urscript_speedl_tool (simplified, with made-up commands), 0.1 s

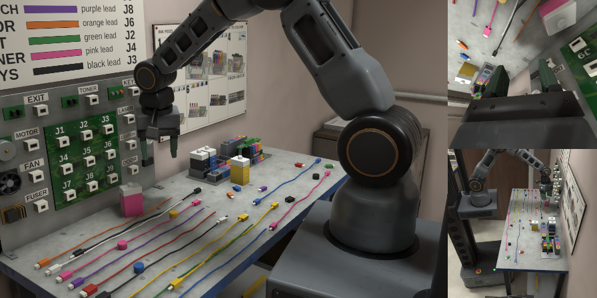R -154 315 934, -4 99 16, -97 0 -22, 56. Base. Camera 1301, 0 32 95, 100 0 0

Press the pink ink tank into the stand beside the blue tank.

speedl(in_tool([0.100, 0.191, -0.002, -0.23, -0.18, -0.76]), a=5)
rq_move(104)
set_base([0.000, 0.000, 0.00])
